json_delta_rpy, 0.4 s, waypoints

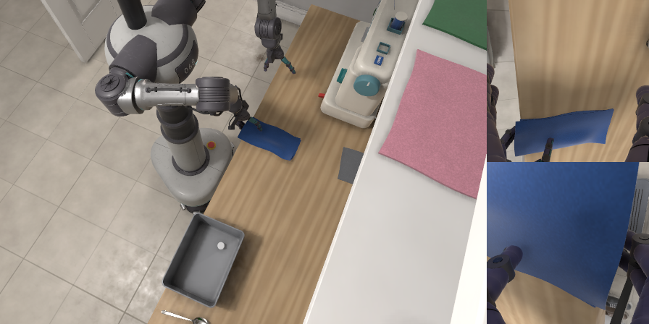R 305 24 786, 53 0 -85, -85 0 -53, 56, tips 0 -35 96, 8 33 97, -8 33 97. L 320 205 903, 31 0 -95, 95 0 31, 83, tips 0 50 96, 8 -50 97, -8 -49 97. Camera 505 -493 1845, -15 34 -93, 91 42 0

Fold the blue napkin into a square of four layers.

{"right": {"position": {"x": -3.4, "y": 0.4, "z": 15.4}, "rotation": {"roll": 0.1, "pitch": 0.6, "yaw": 0.1}, "grip": 0.54, "thumb": {"thumb_x": 0.0, "thumb_y": 4.2, "thumb_z": 0.0}, "index": {"index_x": 0.0, "index_y": -6.3, "index_z": 0.0}, "middle": {"middle_x": 0.0, "middle_y": -6.3, "middle_z": 0.0}}, "left": {"position": {"x": 0.0, "y": 0.1, "z": -0.9}, "thumb": {"thumb_x": 0.0, "thumb_y": -0.1, "thumb_z": 0.0}, "index": {"index_x": 0.0, "index_y": 0.6, "index_z": 0.2}, "middle": {"middle_x": 0.0, "middle_y": 0.1, "middle_z": 0.0}}}
